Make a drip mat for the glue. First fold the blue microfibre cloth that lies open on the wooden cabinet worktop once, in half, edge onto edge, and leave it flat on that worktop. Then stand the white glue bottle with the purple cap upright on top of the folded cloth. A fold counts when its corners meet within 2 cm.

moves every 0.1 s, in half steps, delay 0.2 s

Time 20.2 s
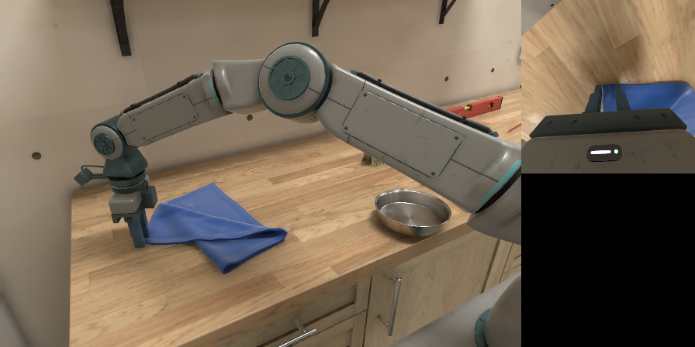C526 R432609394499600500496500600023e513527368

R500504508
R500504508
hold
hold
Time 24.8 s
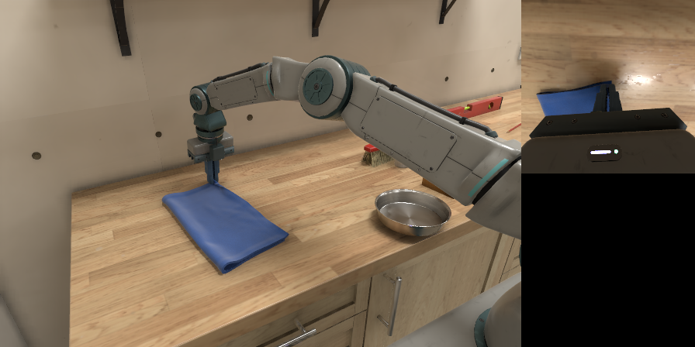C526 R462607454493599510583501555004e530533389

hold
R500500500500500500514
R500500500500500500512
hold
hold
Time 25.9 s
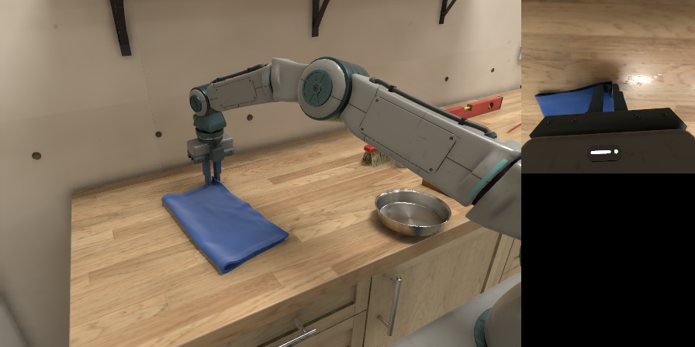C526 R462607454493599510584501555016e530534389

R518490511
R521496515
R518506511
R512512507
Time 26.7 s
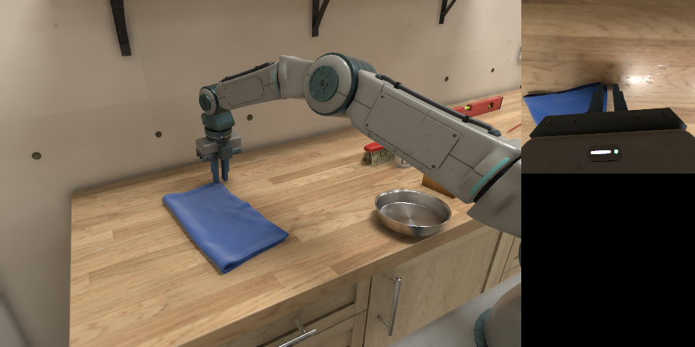C526 R467607457493599510584501555016e533533390

R572446510498504499537
R591458512498506499500
R598466513498506499500
R602470512498506499500
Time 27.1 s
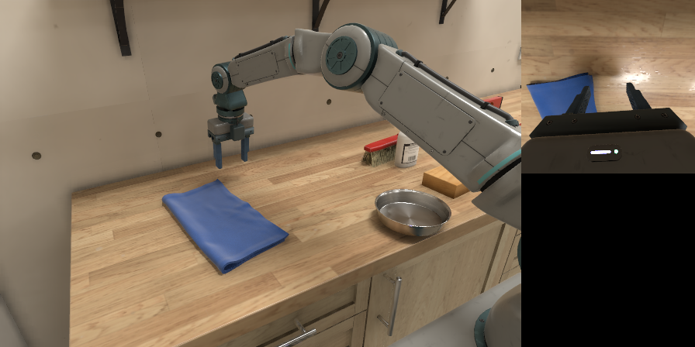C526 R478595459493599509585501553070e539522390

R602472512496508499500
R602472512495508497500
R600472512497506497500
R600472512498506499500
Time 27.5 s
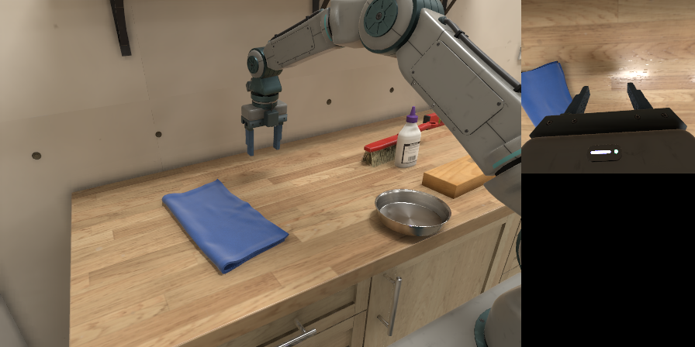C526 R500588462494600508588501548070e553509389

R602472512498506499500
R602472513498506499500
R600472514498508499500
R600472512497508497500
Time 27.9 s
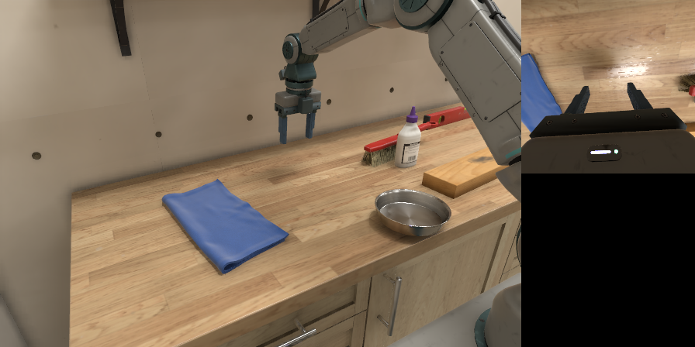C526 R522582465496600506590501544070e565501387

R602472512497506497500e551486495
R600474512498506499500
R602474513498506499500
R600472512498506499500
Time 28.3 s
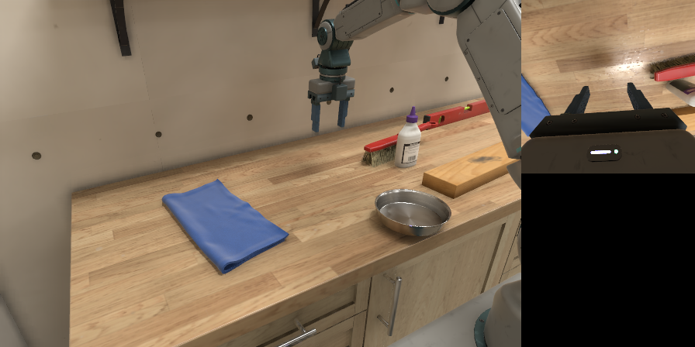C526 R544576468497600504592501539070e576497386

R600472512498508499500
R602472513498508499500
R602472513498506499500
R600474512495506497500
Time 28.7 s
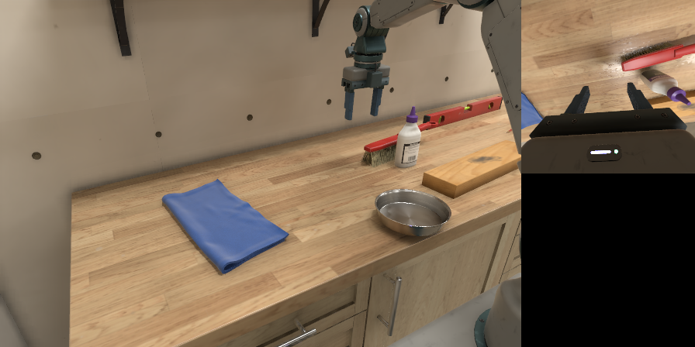C526 R567570470498600503594501534070e586495384

R600474512497508497500
R598478513498506499500
R593482512498504499500
R572494512
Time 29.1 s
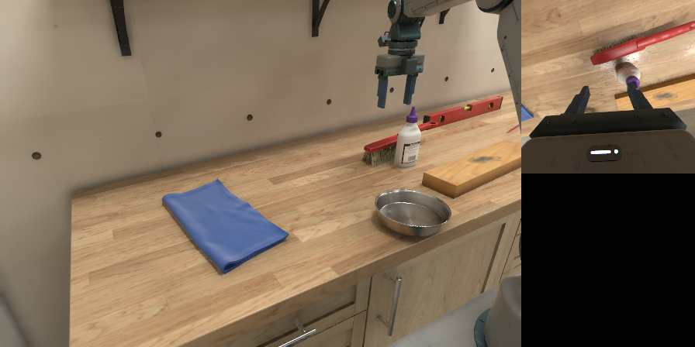C526 R589564473500600501596500530070e594496385

R548502509
R524502503
hold
hold
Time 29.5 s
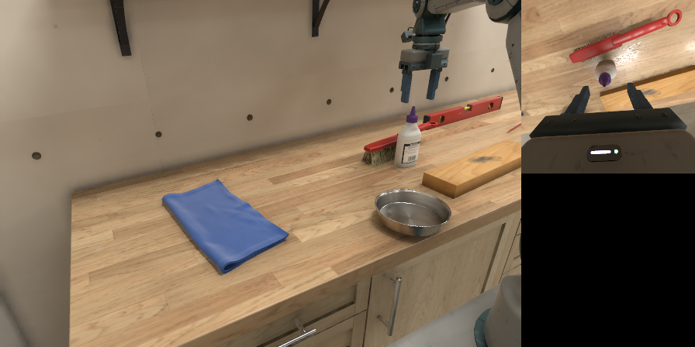C526 R603563475500600500596500528070e600500387

hold
hold
R494522500
R487544500
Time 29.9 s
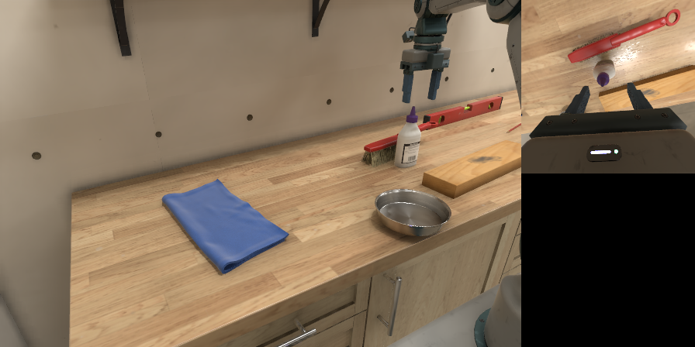C526 R603563475500600500596500528070e600500388

R488554502501502502500
R492552500
R496546499
R498538501
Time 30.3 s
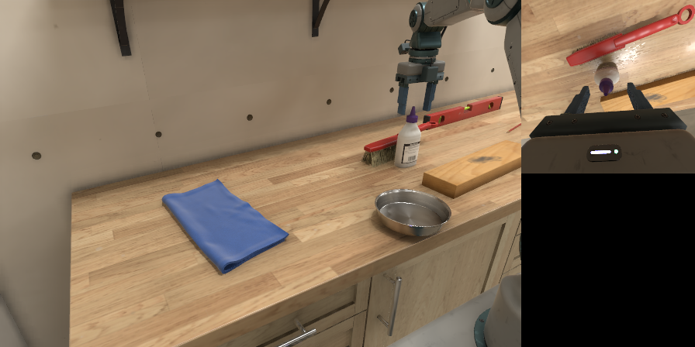C526 R601572476499600500596501528070e600501388

R500522500
hold
hold
R500498500500500500480
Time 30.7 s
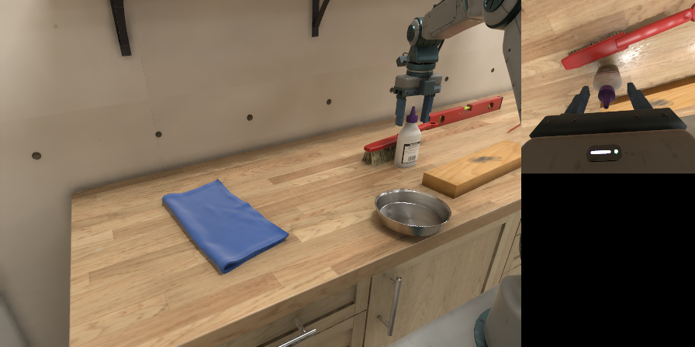C526 R600579476499600500596501528070e600502389

R500500500
hold
hold
R500500500500500500460
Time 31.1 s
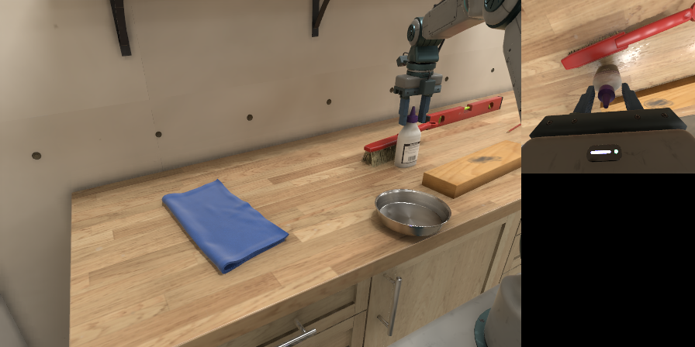C526 R601579476499600500596501528050e600502389

R500500500500500500460
R500500500500500500471
hold
R500498500
R500484500
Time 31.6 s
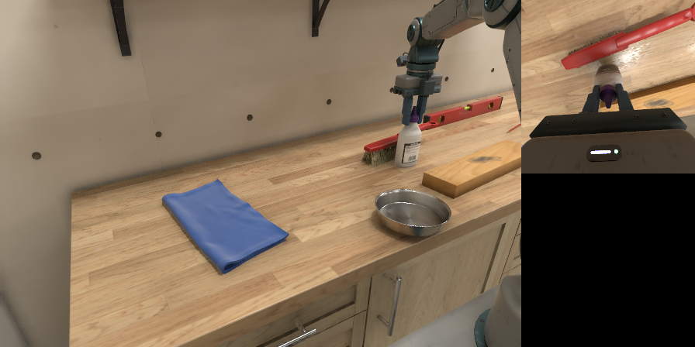C526 R600579476499600500596501528029e600502389

R500468500
R500452500
R500442500
R500444500
R500454500
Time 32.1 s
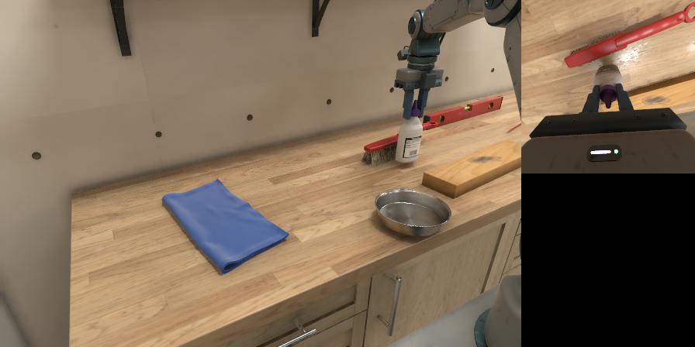C526 R601573476499600500596501528029e600501388

R500474500
hold
hold
R485498492
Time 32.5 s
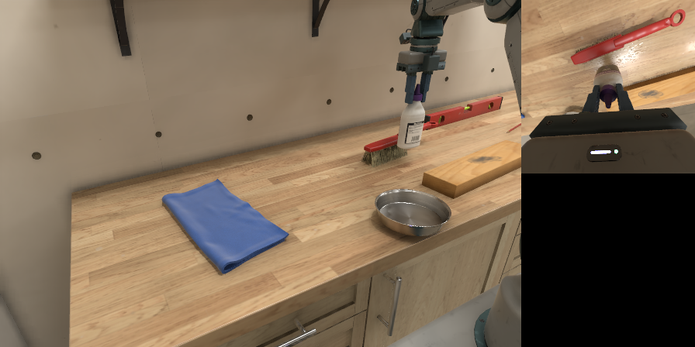C526 R601564476499600500596501528029e599500388

R466498485
R445498475e485472477
R427498465e479466471
R415496459e469464467
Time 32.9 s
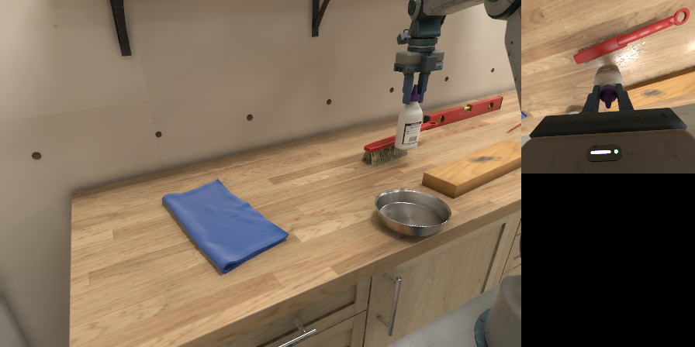C526 R597564474499600500596501527029e598498386

R407496455e465466467
R403498454499498498500e464470469
R403498454
R403498454500500500500
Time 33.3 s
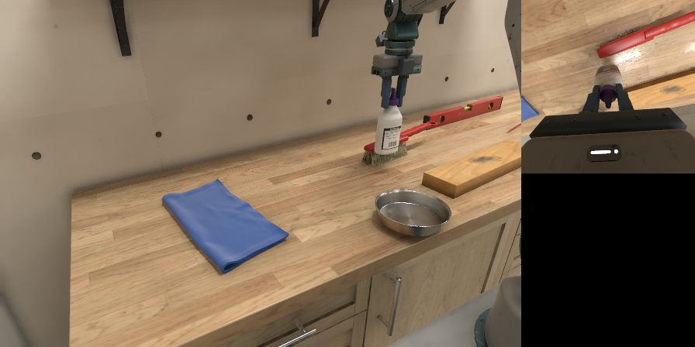C526 R579564466499600500596500528029e591490379

R405498455
R405498455
R405498455
R405496453
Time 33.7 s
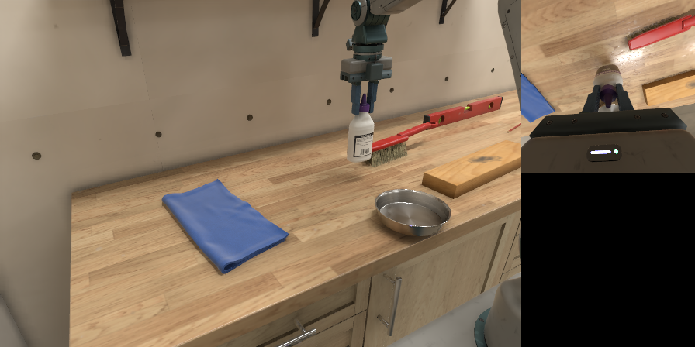C526 R558564456500600501596500528029e583485373

R403496454
R403498454
R403498456
R405498455
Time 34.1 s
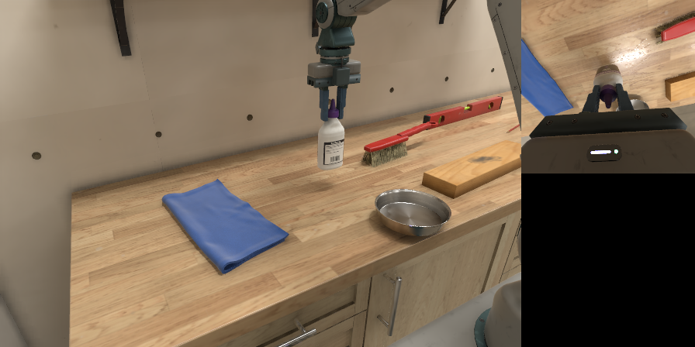C526 R537564446500600501596500528029e575483369

R405498455
R403498456
R403498456
R405498455
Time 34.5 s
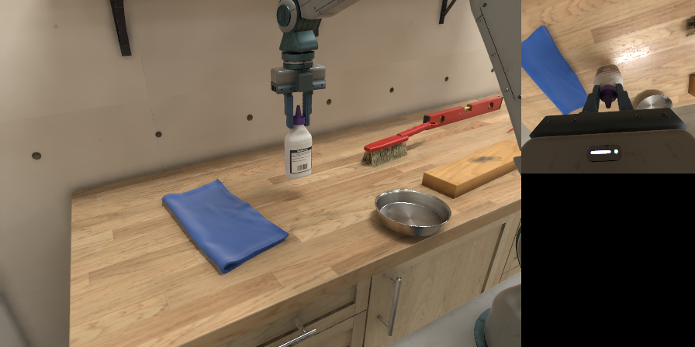C526 R516564436500600501596500528029e567483367

R405498455e457516504
R405498453
R405500455500498500500
R410506458
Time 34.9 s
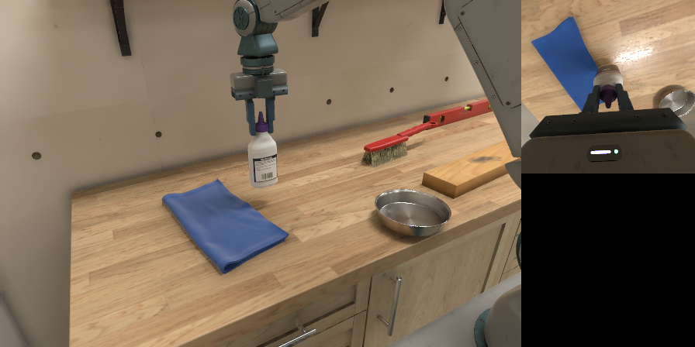C526 R494564426500600500596500528029e557486367

R422514463
R444528473
R463540482
R478544490
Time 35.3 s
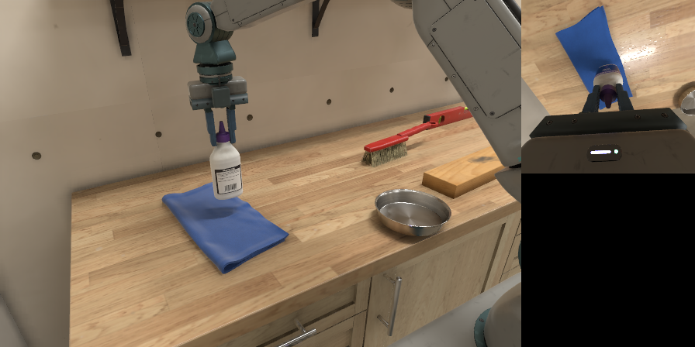C526 R475566416501600500596499529029e546491367

R488538495
R495528497
R499518498
R502508499
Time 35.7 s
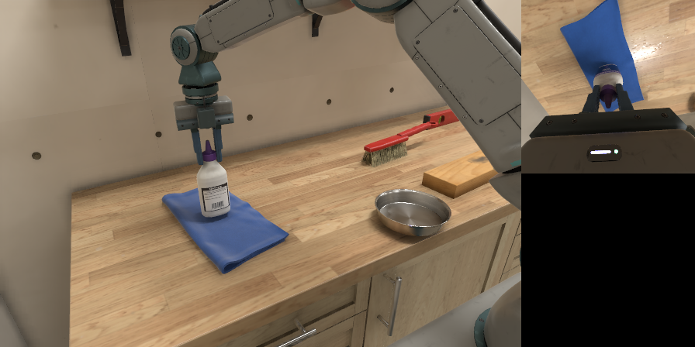C526 R469575414500600501596500529029e541495368

hold
hold
hold
R500502500499500498531
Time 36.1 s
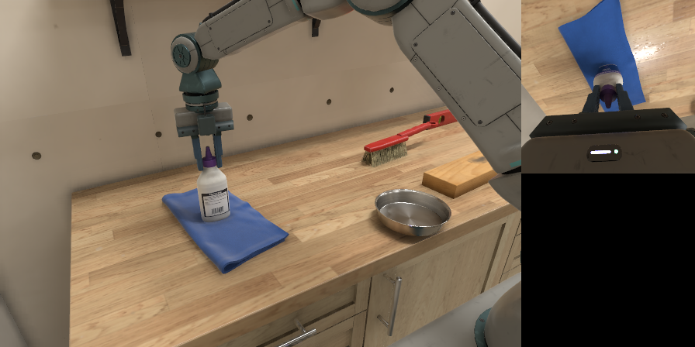C526 R469577414500600501596500529029e541495368

hold
hold
hold
R501486498500500500540
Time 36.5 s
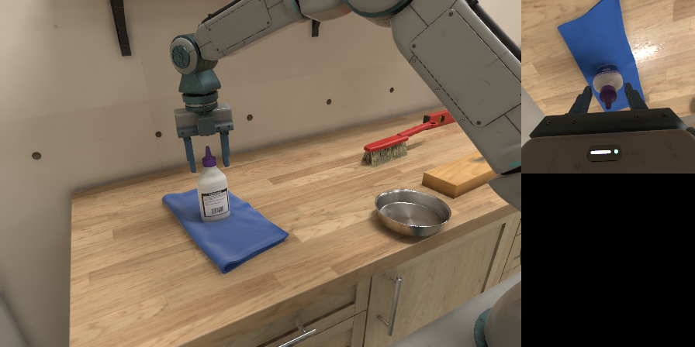C526 R469578414501600500596499529060e541495369

R502462493500500500540
R506436484501500502521
R510416470
R515414452500502500500
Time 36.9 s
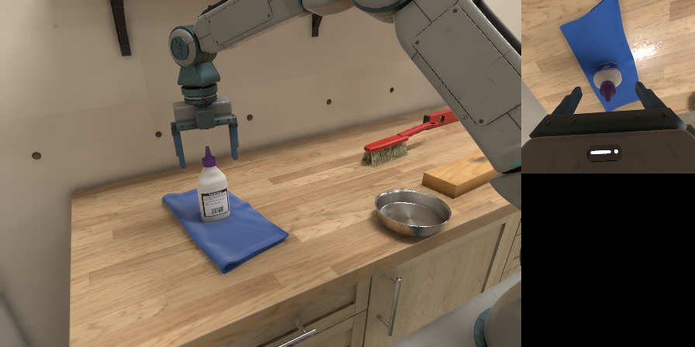C526 R469572412501600500596499529110e541494368

R518426434
R518446434
R514464450
R508480471498500499500
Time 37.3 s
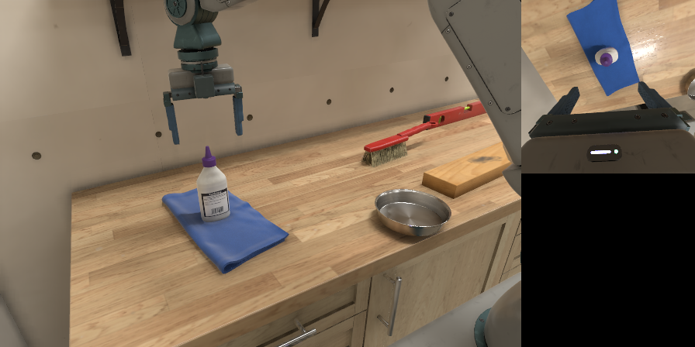C526 R472555401500600501596500528110e547485359

R503492489
hold
hold
hold
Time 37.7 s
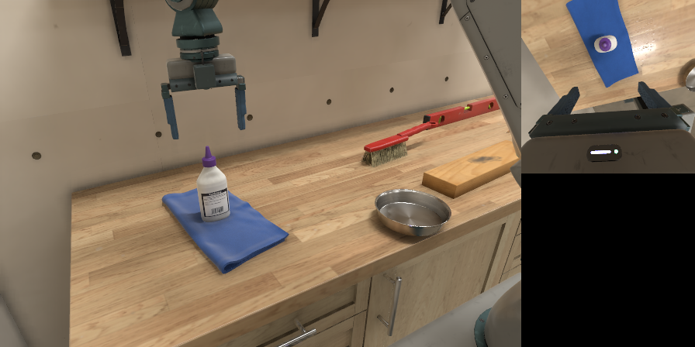C526 R474551395500600500596500528110e551481354

hold
hold
hold
hold
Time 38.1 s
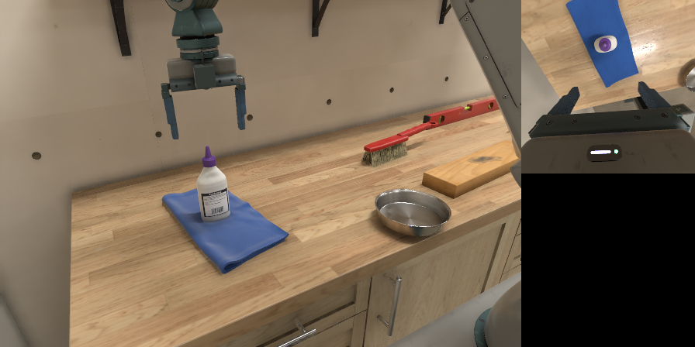C526 R474551395500600500596500528110e550481354

hold
hold
hold
hold
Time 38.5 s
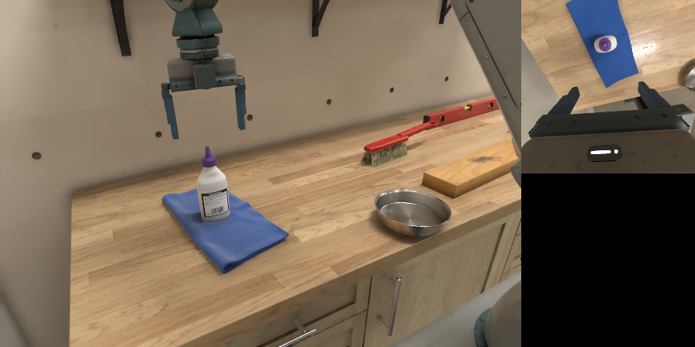C526 R474551396500600500596500528110e550481354

done
